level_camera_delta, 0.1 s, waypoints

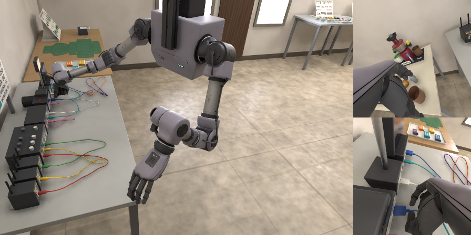R -725 847 1370, -25 91 -33, -1 34 94, 3, tips 16 33 109, 22 60 110, 5 44 74, -11 40 66, -27 38 60. L -59 635 522, 0 100 0, 68 0 73, 96, tips 15 12 123, 26 -106 124, 5 -106 125, -16 -106 122, -40 -102 103. Base. Camera 897, 4 57 82, 100 -6 0

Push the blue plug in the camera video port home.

R499508500500500500501t500500500i500499500m500499500r500500499l500500500 L500501500t500500500i500500500m500500500l500500500 B500500500
